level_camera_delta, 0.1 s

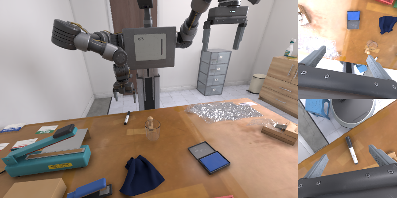R -163 393 757, -1 99 16, 99 4 -17, 110. L 259 66 520, 0 100 0, -99 0 -14, 110. Camera 518, -2 46 89, 100 4 0

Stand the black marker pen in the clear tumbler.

R502501507502490496500 L500500500
